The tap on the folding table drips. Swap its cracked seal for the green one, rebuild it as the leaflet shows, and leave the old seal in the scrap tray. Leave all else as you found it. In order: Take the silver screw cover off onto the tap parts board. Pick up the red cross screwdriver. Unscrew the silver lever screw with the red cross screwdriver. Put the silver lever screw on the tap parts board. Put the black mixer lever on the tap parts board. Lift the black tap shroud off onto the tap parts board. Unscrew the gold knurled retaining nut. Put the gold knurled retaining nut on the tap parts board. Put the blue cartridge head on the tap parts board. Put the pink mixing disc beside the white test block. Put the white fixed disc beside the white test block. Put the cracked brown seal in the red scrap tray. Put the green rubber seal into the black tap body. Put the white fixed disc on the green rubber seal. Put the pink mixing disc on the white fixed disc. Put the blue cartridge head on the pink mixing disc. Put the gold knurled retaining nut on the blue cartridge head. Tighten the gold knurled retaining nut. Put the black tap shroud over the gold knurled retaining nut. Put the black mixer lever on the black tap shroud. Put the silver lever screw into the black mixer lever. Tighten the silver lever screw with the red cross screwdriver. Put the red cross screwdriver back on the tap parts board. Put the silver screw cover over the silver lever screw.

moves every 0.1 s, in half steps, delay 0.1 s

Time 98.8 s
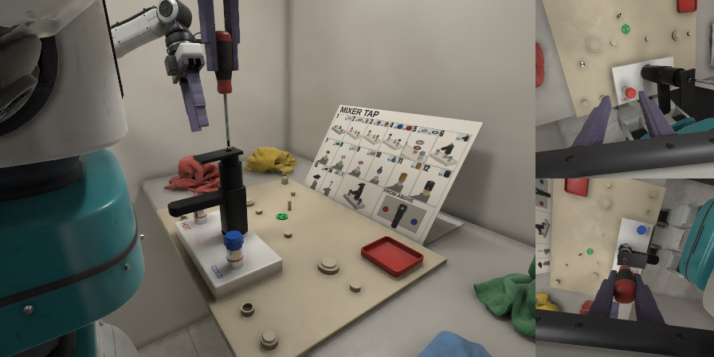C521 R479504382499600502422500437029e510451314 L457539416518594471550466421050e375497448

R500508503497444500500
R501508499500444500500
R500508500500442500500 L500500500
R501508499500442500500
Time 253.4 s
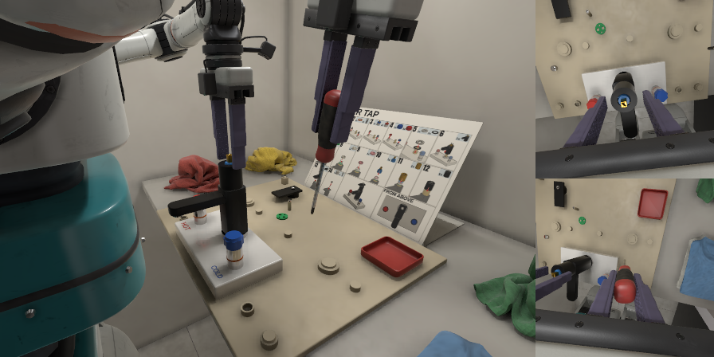C521 R521526346488598518552521417029e537474261 L479550382499600500554500416064e436487443

L499520501
L500520503
L500516500
L499510499
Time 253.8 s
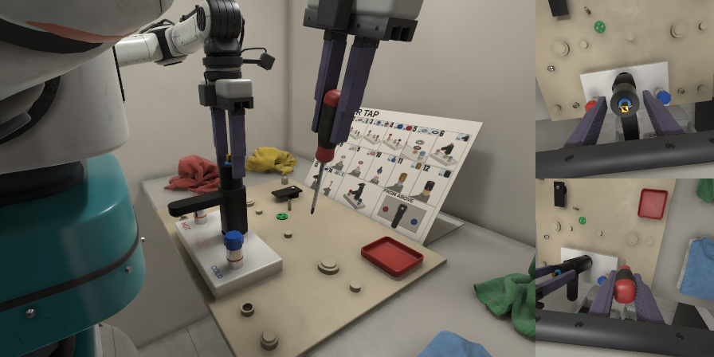C521 R521526346488598518552521417029e537474261 L479555382499600500554500416064e436490444

hold
L500502500
hold
hold
L500498500500500500460
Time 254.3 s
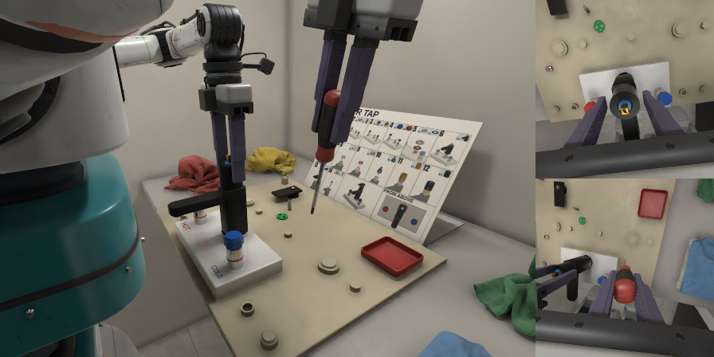C521 R521526346488598518552521417029e537474261 L479556382499600500554500416064e436491444

L500498500500500500460
L500500500500500500460
hold
L500500500500500500460
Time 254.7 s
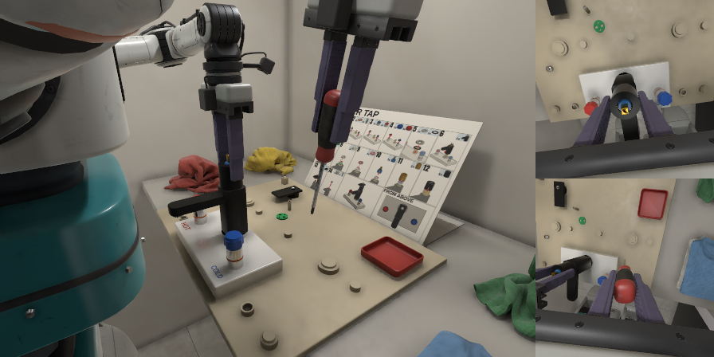C521 R521526346488598518552521417029e537474261 L479556382499600500554500416047e436491444

L500500500500500500490
L500500500500500500490
L500500500500500500490
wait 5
L500498500
L500496500
hold
L500494500
L499494501
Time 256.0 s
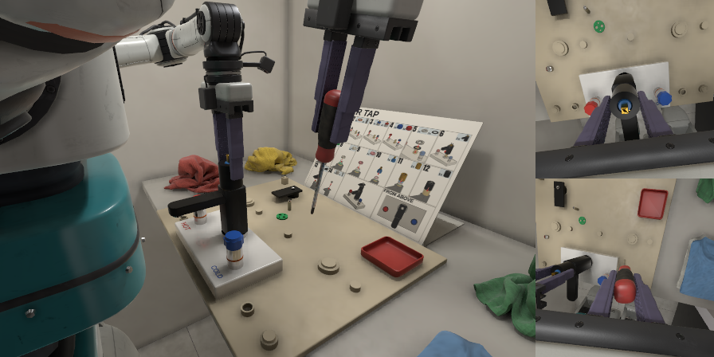C521 R521526346488598518552521417029e537474261 L479555382499600500554500416047e436490444

L499494501
L500496500
L500496500
L501494499
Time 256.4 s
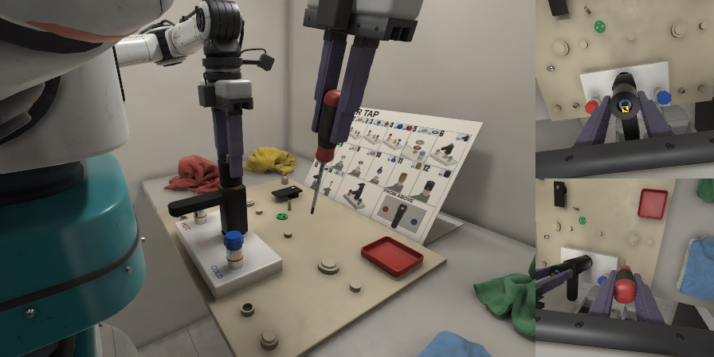C521 R521526346488598518552521417029e537474261 L478554382499600500554500416047e436490444

L501494499
L501494499
hold
hold
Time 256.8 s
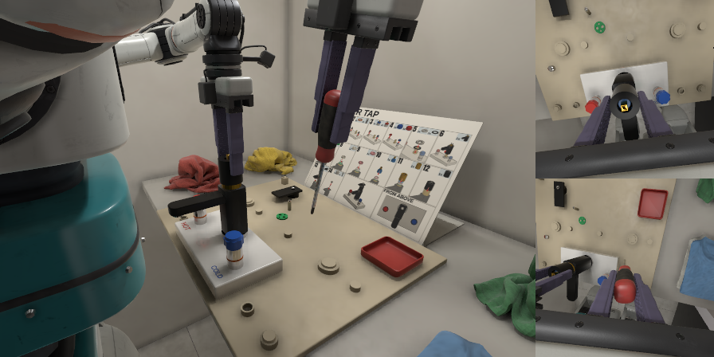C521 R521526346488598518552521417029e537474261 L479553382499600500554500416047e436489443

hold
L499494499
L499490499
L500486500
L500482500
